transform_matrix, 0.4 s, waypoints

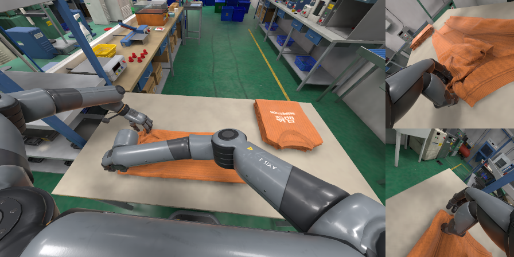R 319 365 27, 0 0 -100, -15 99 0, 39, tips 17 19 124, 26 75 125, 6 75 124, -15 75 121. L 543 330 26, 1 0 -100, 0 100 0, 40, tips 17 -19 123, 26 -75 125, 6 -75 125, -15 -75 121. Base. Head 5 52. Camera 125 7 611, 61 5 -79, 9 -100 0
right matrix: -0.989 -0.145 0.002 0.319 -0.145 0.989 0.003 0.365 -0.003 0.002 -1.000 0.027; gripper: 0.039; thumb: 0.017 0.019 0.124; index: 0.026 0.075 0.125; middle: 0.006 0.075 0.124; ring: -0.015 0.075 0.121
left matrix: -1.000 -0.003 0.005 0.543 -0.003 1.000 -0.001 0.330 -0.005 -0.001 -1.000 0.026; gripper: 0.040; thumb: 0.017 -0.019 0.123; index: 0.026 -0.075 0.125; middle: 0.006 -0.075 0.125; ring: -0.015 -0.075 0.121
base: 0.000 0.000 0.000
head: 0.088 0.909

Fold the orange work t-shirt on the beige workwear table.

right matrix: -0.989 -0.145 0.002 0.319 -0.145 0.989 0.002 0.365 -0.003 0.002 -1.000 0.023; gripper: 0.040; index: 0.026 0.074 0.125; middle: 0.006 0.076 0.124; ring: -0.015 0.076 0.121
left matrix: -1.000 -0.003 0.005 0.543 -0.003 1.000 0.000 0.330 -0.005 0.000 -1.000 0.023; thumb: 0.017 -0.018 0.124; index: 0.026 -0.075 0.124; middle: 0.006 -0.075 0.124
head: 0.086 0.908
